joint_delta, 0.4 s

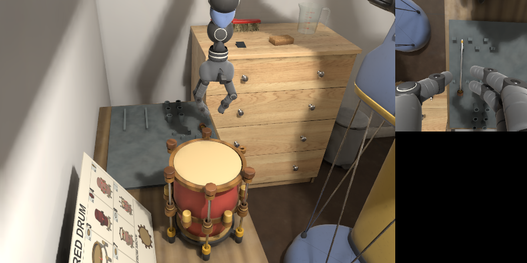R joints 110 45 -120 125 -69 2 171, 623 -236 206, 2 1 -100, 100 -7 2, 30, tips 0 -27 177, 15 25 178, -15 26 178. Torso joints 738. Base. Camera 889 672 782, -19 -79 -58, -98 21 3

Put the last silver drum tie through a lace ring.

R463575463477519441497501t500500500i500501500m500500500 T498 B500500500
